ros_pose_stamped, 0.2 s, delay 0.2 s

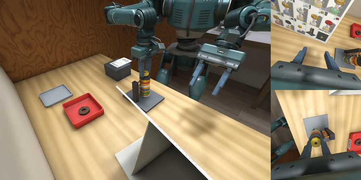R 511 -100 142, 0 0 -100, 95 -30 0, 29. L 586 130 184, 54 -20 -82, -34 -94 0, 60. Base. Camera 981 94 443, -70 -36 -62, -44 90 -3
right_pose: {position: {x: 0.5113, y: -0.0999, z: 0.1421}, orientation: {x: 0.806, y: 0.592, z: 0.001, w: 0.000}}
right_gripper: {position: 0.0290}
left_pose: {position: {x: 0.5859, y: 0.1300, z: 0.1842}, orientation: {x: 0.939, y: -0.167, z: 0.297, w: 0.054}}
left_gripper: {position: 0.0597}
base: {forward: 0.0000, left: 0.0000, turn_left: 0.000}

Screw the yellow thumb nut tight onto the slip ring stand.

right_pose: {position: {x: 0.5104, y: -0.0994, z: 0.1421}, orientation: {x: 0.806, y: 0.592, z: 0.001, w: 0.000}}
right_gripper: {position: 0.0440}
left_pose: {position: {x: 0.5857, y: 0.1302, z: 0.1844}, orientation: {x: 0.939, y: -0.167, z: 0.297, w: 0.054}}
base: {forward: -0.0001, left: -0.0001, turn_left: 0.000}
